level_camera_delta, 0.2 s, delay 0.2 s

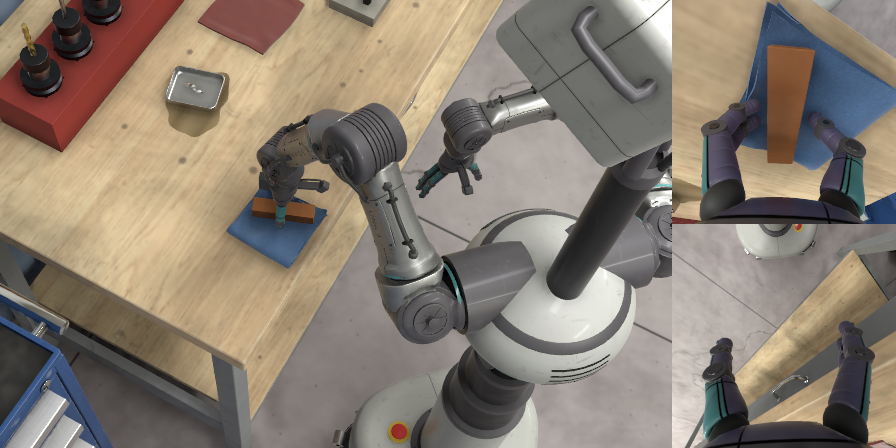R 261 1400 819, 1 100 1, -96 1 -29, 83, tips 0 -50 96, 8 49 97, -8 49 97. L -9 1415 769, 0 100 0, -13 0 -99, 39, tips 0 26 96, 8 -24 97, -8 -24 97. Camera 2334, 5 88 47, 100 -5 0

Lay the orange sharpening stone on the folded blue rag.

Rt500500500i500499500m500500500 L521462498500500500501t500501500i500500500m500500500
